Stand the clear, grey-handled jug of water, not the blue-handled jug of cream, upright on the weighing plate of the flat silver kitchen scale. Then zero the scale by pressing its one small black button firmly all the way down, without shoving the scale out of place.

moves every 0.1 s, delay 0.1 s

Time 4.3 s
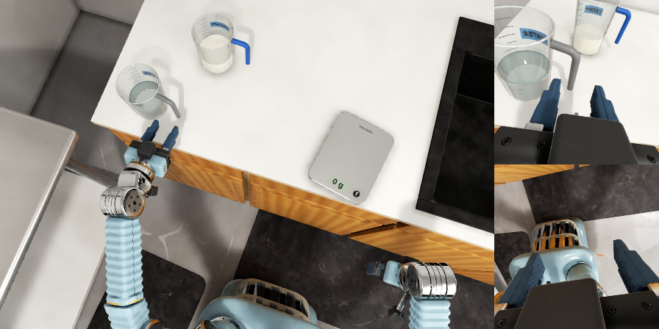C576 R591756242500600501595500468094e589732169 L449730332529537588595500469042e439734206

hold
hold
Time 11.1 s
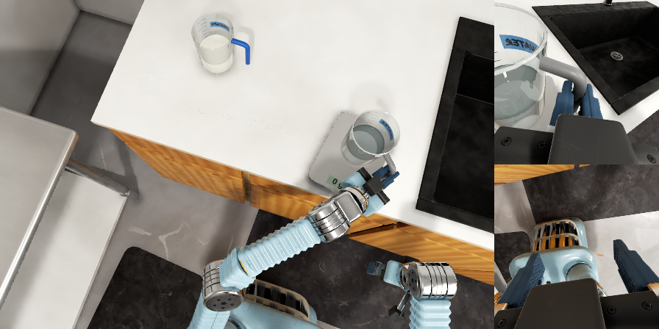C576 R591756242500600501595500468094e589732169 L588726303575537554558501419013e485744235

hold
hold
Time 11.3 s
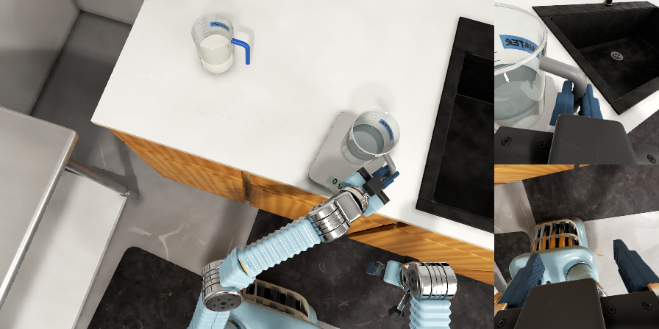C576 R591756242500600501595500468094e589732169 L587726303575537554558501419013e485744235

hold
L499497498
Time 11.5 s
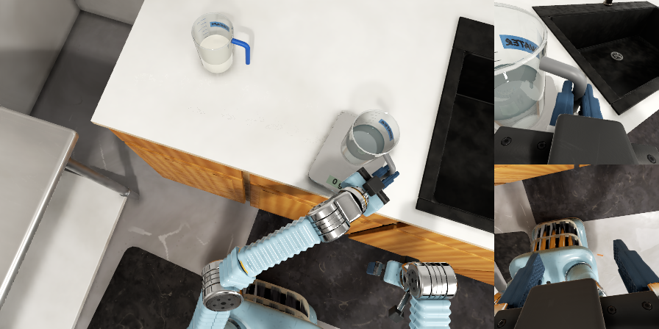C576 R591756242500600501595500468094e589732169 L587726303575537554559501419013e485744235

hold
hold
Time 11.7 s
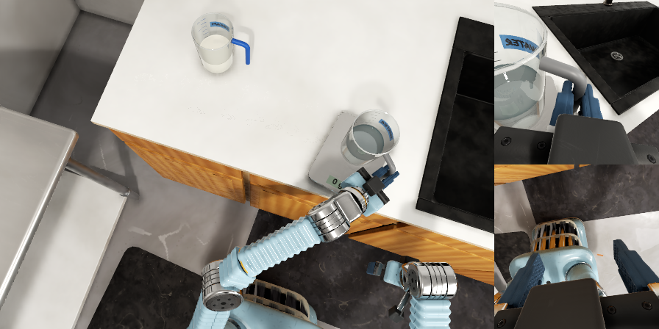C576 R591756242500600501595500468094e589732169 L587726303575537554559501419013e485744235

hold
L500500501504500498500
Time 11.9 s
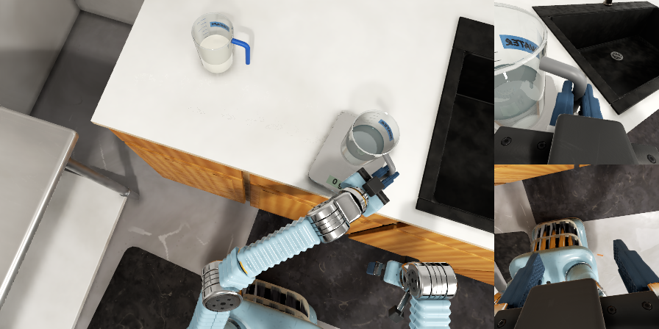C576 R591756242500600501595500468094e589732169 L587726303575537555559501419013e485744235

L500504501505500496500
L499509501
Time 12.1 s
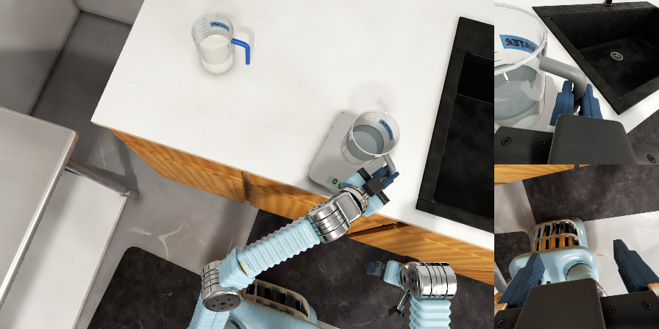C576 R591756242500600501595500468094e589732169 L588726303576536555558501419013e484744235

L499510499503500499500
L500510499
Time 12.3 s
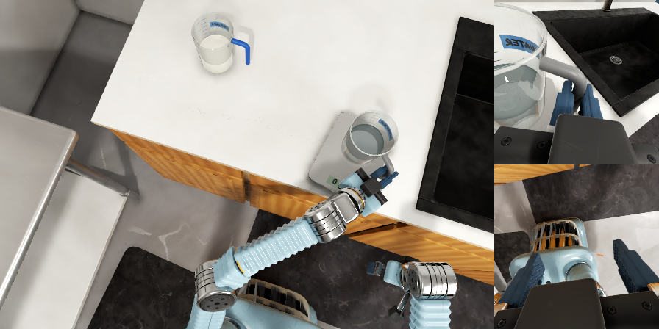C576 R591756242500600501595500468094e589732169 L587728304577532555558500419013e481743235

L500508499
L500505499
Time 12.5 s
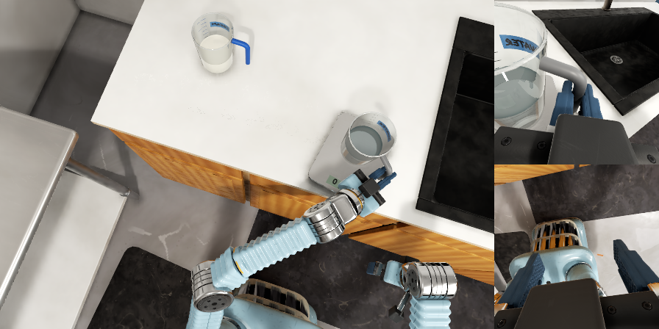C576 R591756242500600501595500468094e589732169 L588730304577532556558501419013e479743234

L500504498500500500523
L500501499
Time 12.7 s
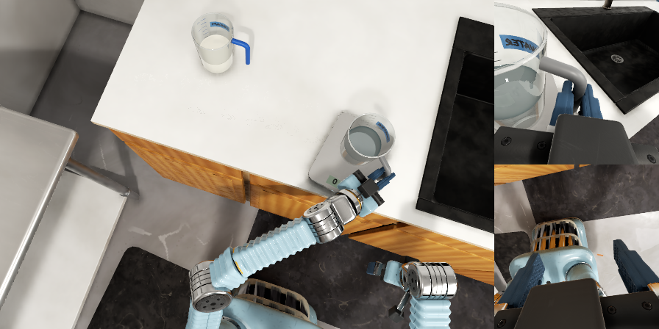C576 R591756242500600501595500468094e589732169 L588732304577532556558501419013e478743234

hold
hold
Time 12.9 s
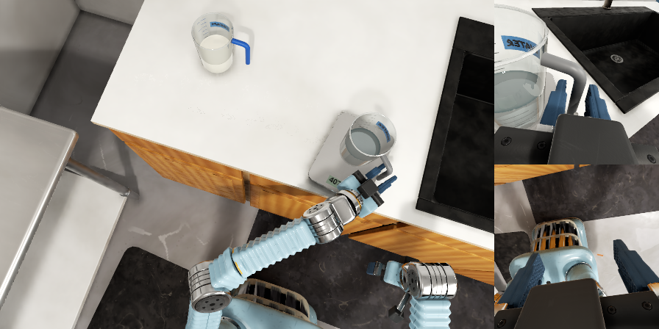C576 R591756242500600501595500468094e589732169 L588732303577532556558501419027e478742234

L500499498
L496497496
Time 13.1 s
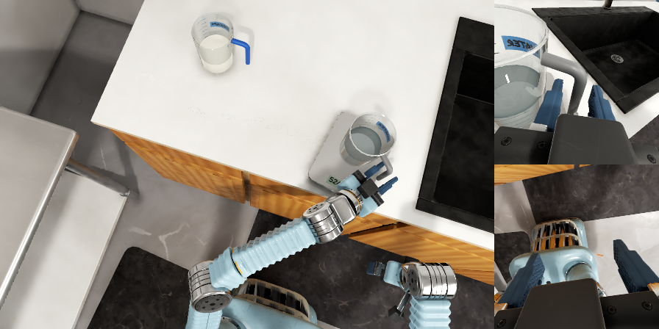C576 R591756242500600501595500468094e589732169 L588732304577532556558501419036e478743234

L490495492
L480492485498500502500
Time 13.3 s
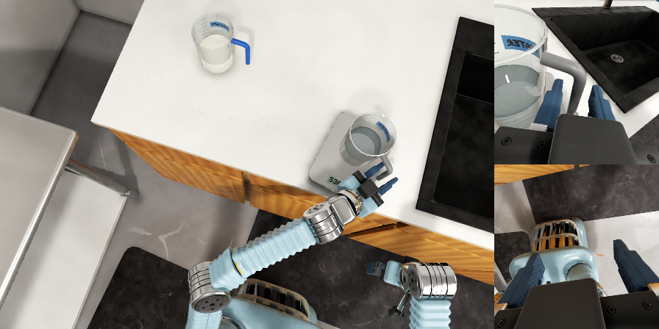C576 R591756242500600501595500468094e589732169 L587732303577532556558501419036e478742234

L474493479496500505500
L473503479493500511500
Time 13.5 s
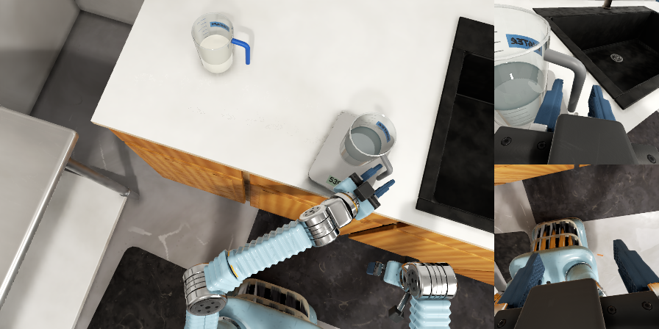C576 R591756242500600501595500468094e589732169 L584731301577533555558501419036e474741232

L477516482490501516482
L483523488488502517500
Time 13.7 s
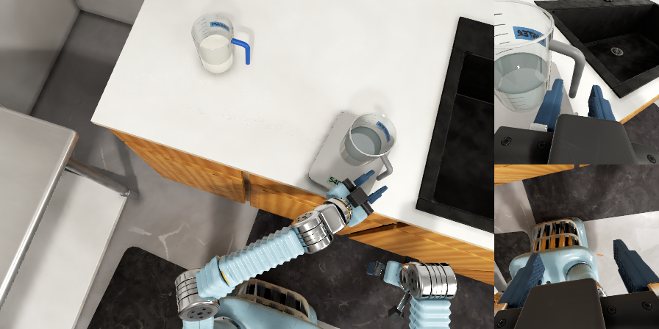C576 R591756242500600501595500468094e589732169 L580730298576536555558501419036e471739229

L489523492489503515469
L494518496491503511500
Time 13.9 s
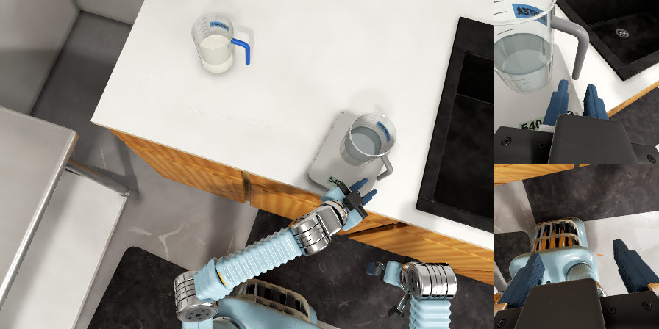C576 R591756242500600501595500468094e589732169 L575735294570551550557502418018e471739230

L496512498494502507500
L498506498
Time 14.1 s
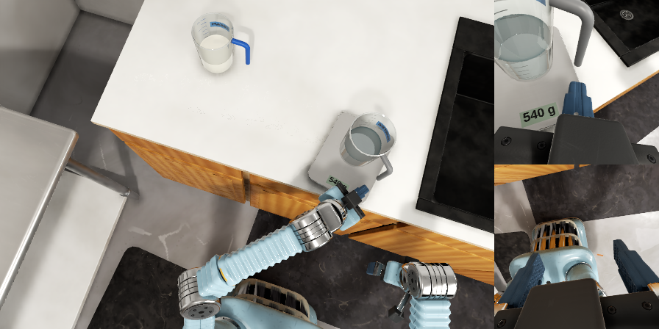C576 R591756242500600501595500468094e589732169 L573739293567559545556501417000e473740231

hold
hold
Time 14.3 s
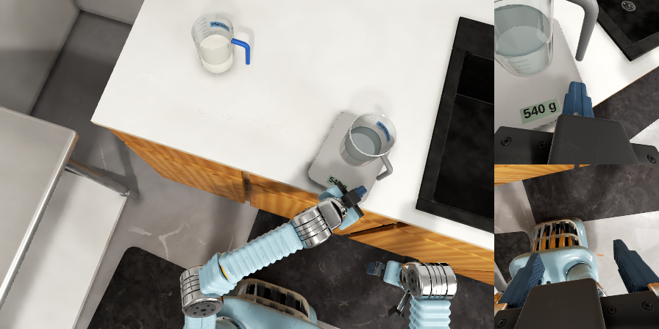C576 R591756242500600501595500468094e589732169 L573741293565562543555500416000e473740232

hold
hold
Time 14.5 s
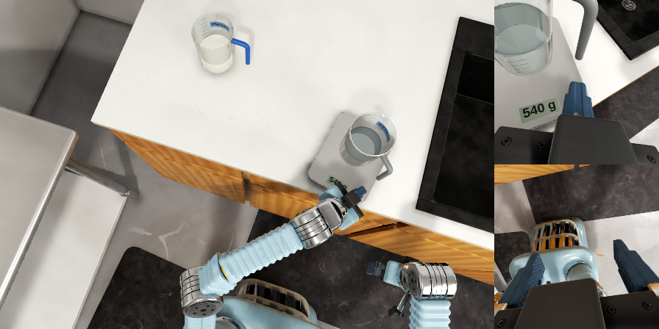C576 R591756242500600501595500468094e589732169 L573741293565562543555500416000e473740232

hold
L501499500
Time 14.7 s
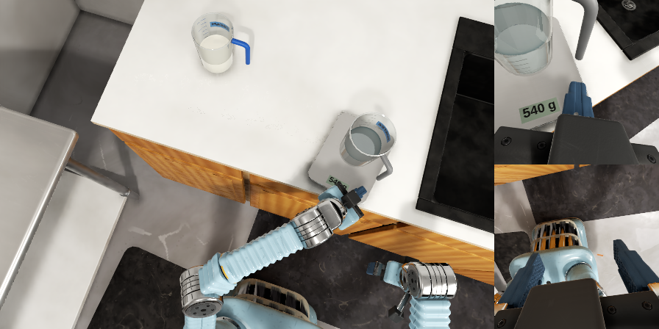C576 R591756242500600501595500468094e589732169 L573741293565562543555500416000e473740232

hold
hold
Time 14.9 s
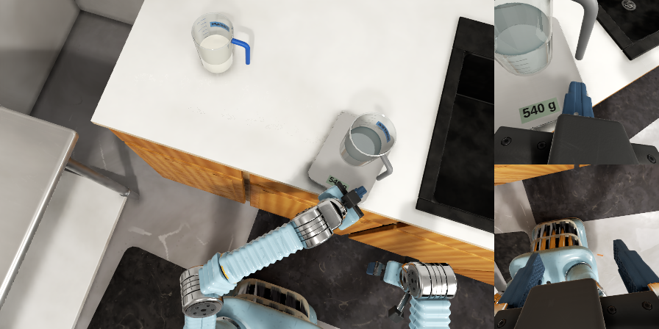C576 R591756242500600501595500468094e589732169 L573741293565562543555500416000e473740232

hold
L503502501
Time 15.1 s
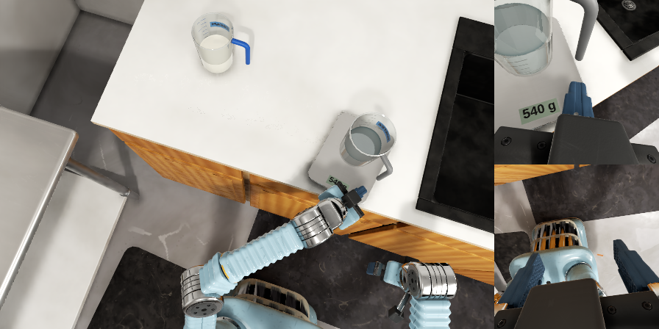C576 R591756242500600501595500468094e589732169 L573741293565562543555500416000e474740232

L505506502
L505513502
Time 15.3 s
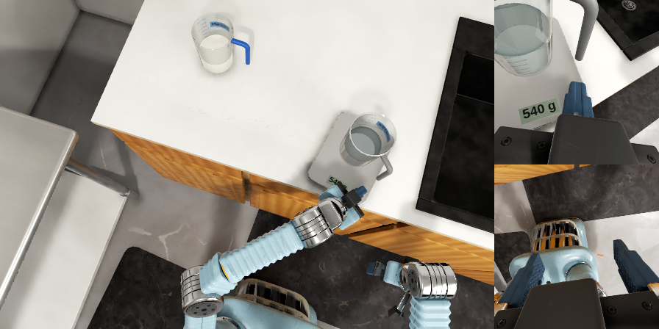C576 R591756242500600501595500468094e589732169 L573741293565562543555500416000e474740232

L502516501e494502504
L500514500
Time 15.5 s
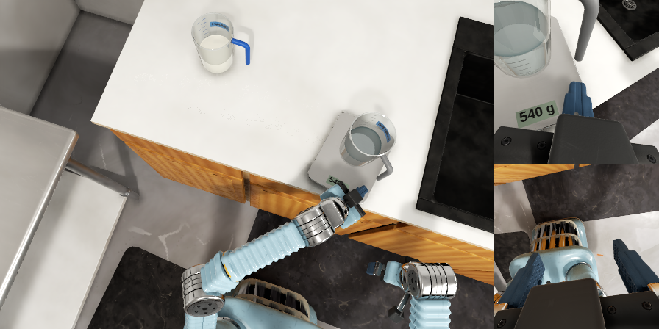C576 R591756242500600501595500468094e589732169 L575744294565562543555500416000e474741232

L499510500
L500507500
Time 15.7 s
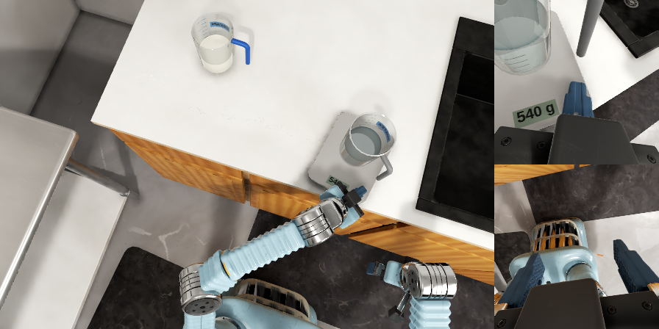C576 R591756242500600501595500468094e589732169 L574747294565562543555501417000e472741233

L500508500
L500509499
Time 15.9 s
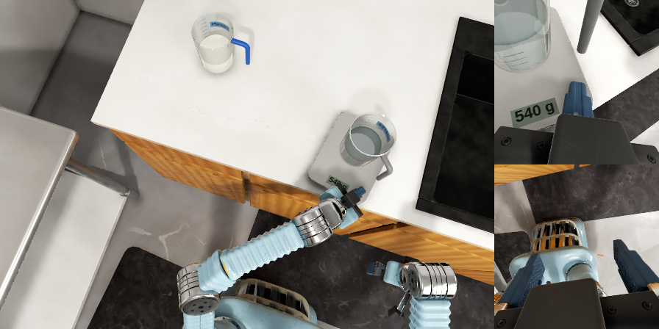C576 R591756242500600501595500468094e589732169 L574749294565562543555500416000e471741233

L500509499
hold
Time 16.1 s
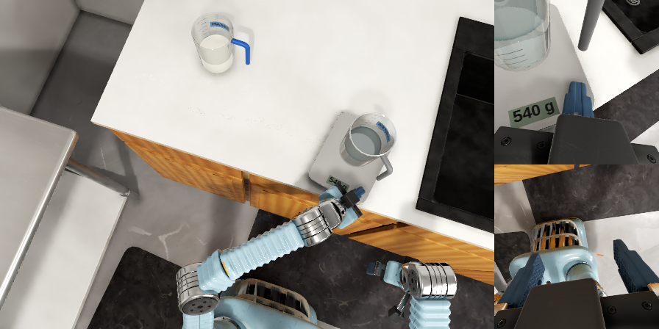C576 R591756242500600501595500468094e589732169 L575751294565562543555500416000e471741233

hold
L500500500
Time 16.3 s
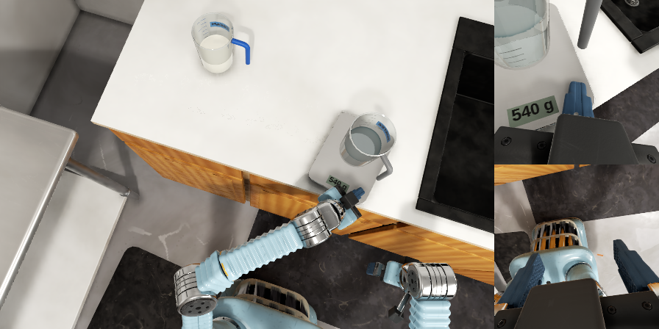C576 R591756242500600501595500468094e589732169 L574751294566561544555501416000e470741233

L499493499
L495480497
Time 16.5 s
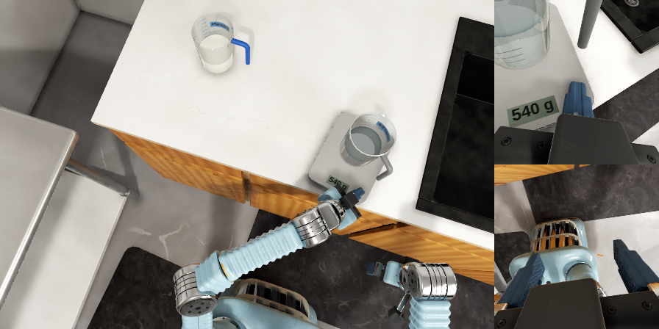C576 R591756242500600501595500468094e589732169 L574751294566561544555501416000e470741233

L490468493499500501540
L484465488500500500540
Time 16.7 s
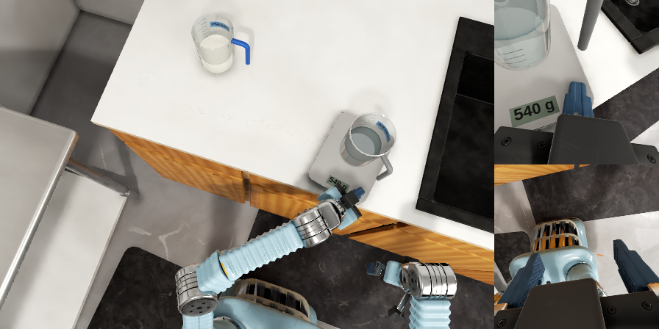C576 R591756242500600501595500468094e589732169 L574750294565562543555500416000e471741232

L482471486500500500540
L484481488500500500540
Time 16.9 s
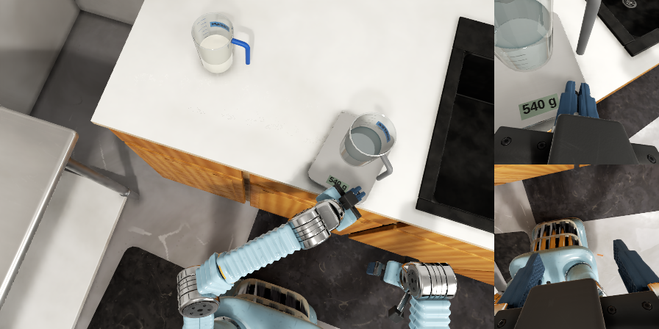C576 R591756242500600501595500468094e589732169 L571742292565563543555500416013e471740231

L489489492500500500540
L494495496500500500540
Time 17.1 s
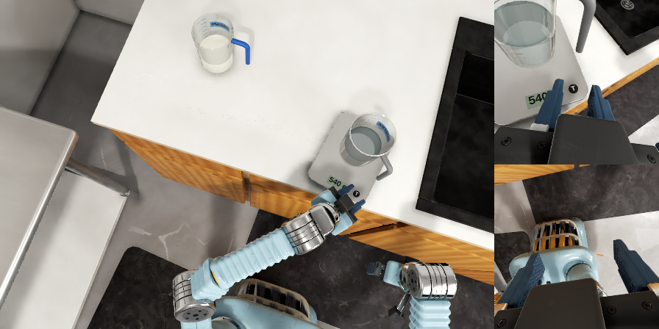C576 R591756242500600501595500468094e589732169 L568738290565562543555500416035e469738229

L497497498500500500537
hold
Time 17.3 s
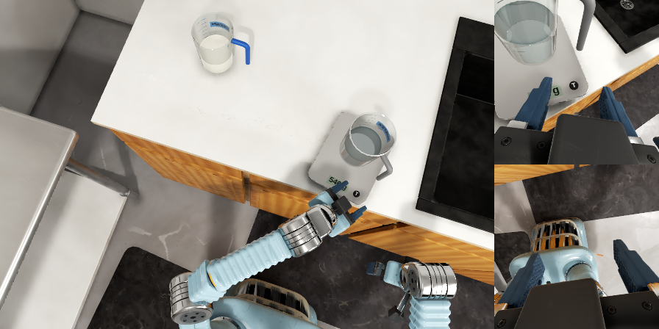C576 R591756242500600501595500468094e589732169 L566737289565562543555500416064e468738228

hold
hold
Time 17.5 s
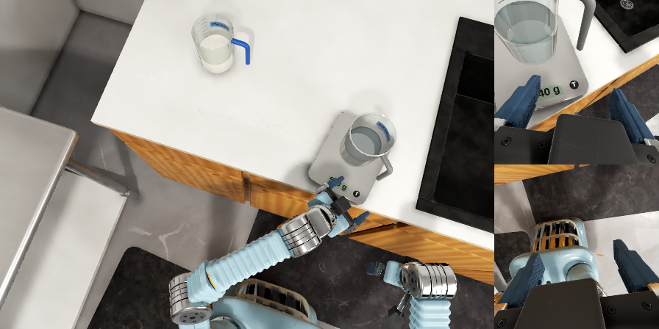C576 R591756242500600501595500468094e589732169 L566736289565562543555500416093e467738228

hold
hold
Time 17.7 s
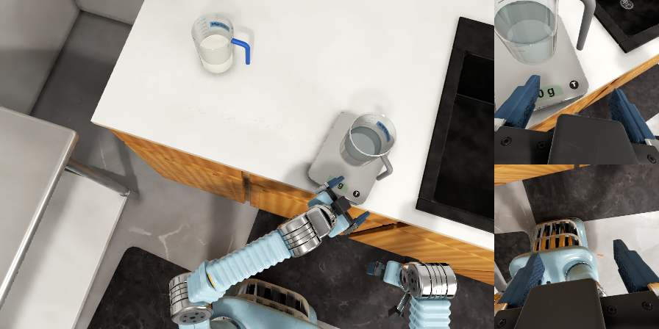C576 R591756242500600501595500468094e589732169 L566736289565562543555500416093e468738228

hold
hold
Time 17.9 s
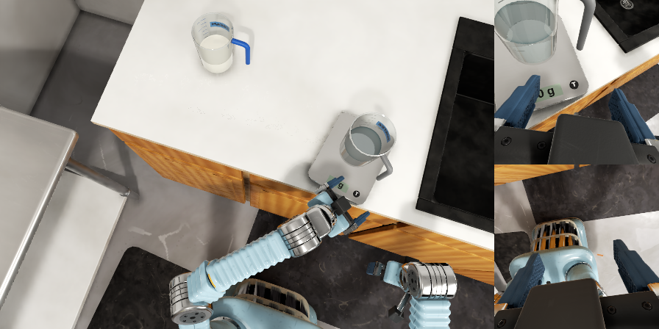C576 R591756242500600501595500468094e589732169 L566736289565562543555500416093e468738228

hold
hold
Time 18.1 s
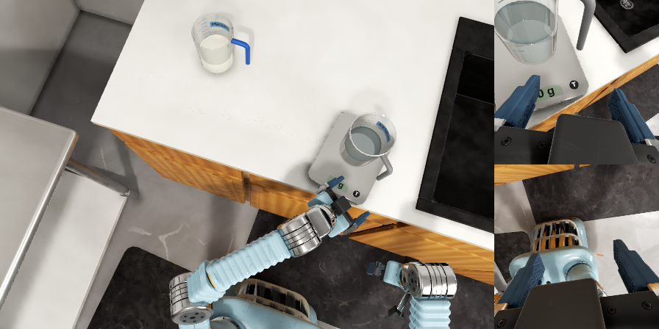C576 R591756242500600501595500468094e589732169 L566736289565562543555500416093e468738228

hold
hold
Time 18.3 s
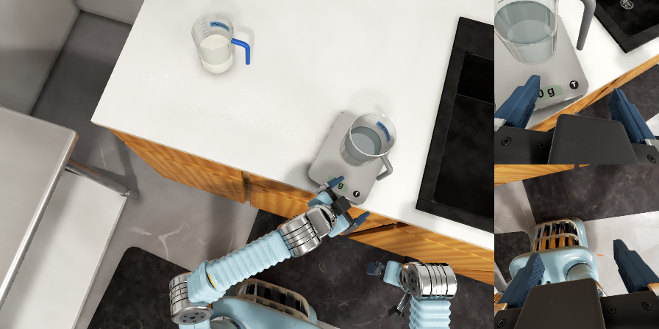C576 R591756242500600501595500468094e589732169 L566736289565562543555500416093e468738228

hold
hold
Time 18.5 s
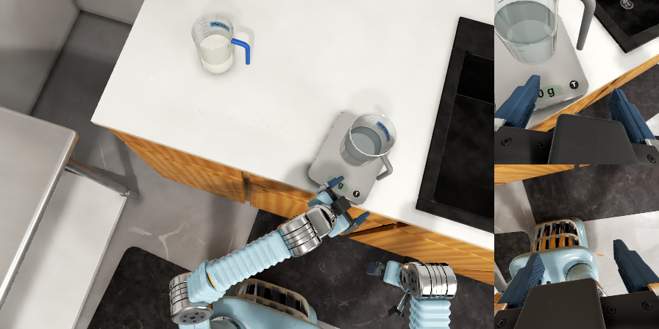C576 R591756242500600501595500468094e589732169 L566736289565562543555500416093e468738228

hold
hold
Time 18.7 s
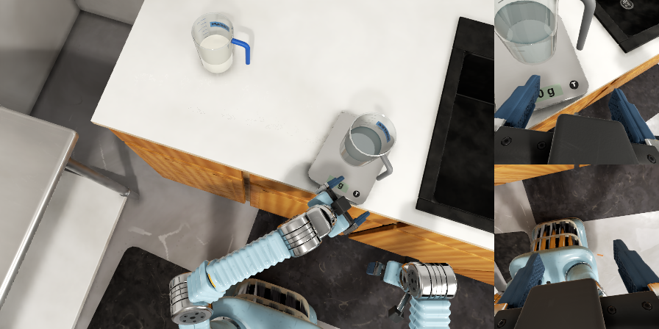C576 R591756242500600501595500468094e589732169 L566736289565562543555500416093e468738228

hold
hold
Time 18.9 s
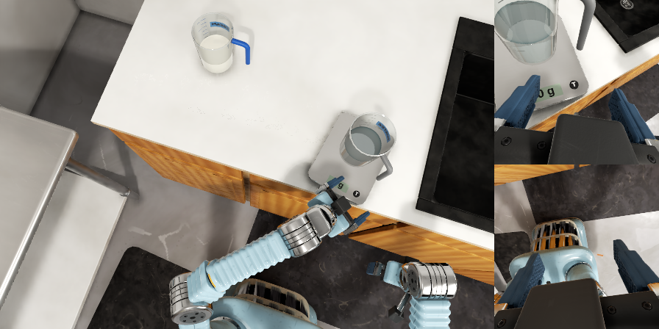C576 R591756242500600501595500468094e589732169 L566736289565562543555500416093e468738228

hold
hold
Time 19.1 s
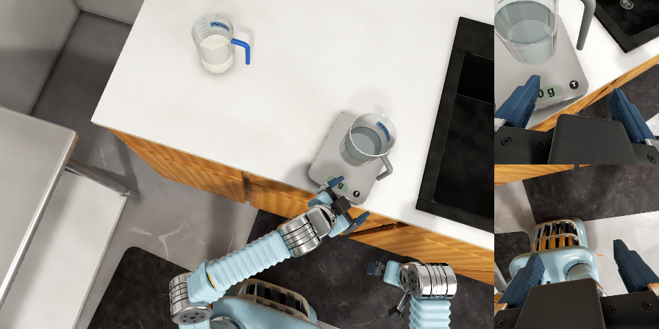C576 R591756242500600501595500468094e589732169 L566736289565562543555500416093e468738228

hold
hold
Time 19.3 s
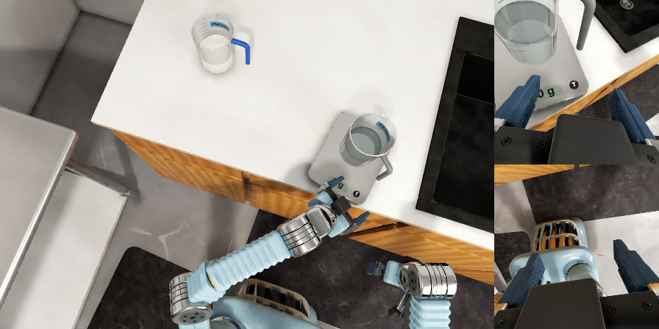C576 R591756242500600501595500468094e589732169 L566736289565562543555500416093e468738228

done
